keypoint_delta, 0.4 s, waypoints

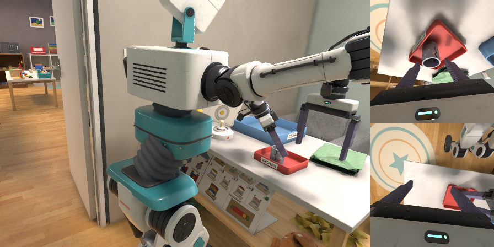R 448 297 711, 0 100 0, -59 0 80, 128. L 413 387 900, 57 82 -9, 16 0 99, 84. Base. Camera 460, 2 32 95, 100 -5 0

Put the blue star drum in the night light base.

R500500500 L472451523449506549529505551 B500500500
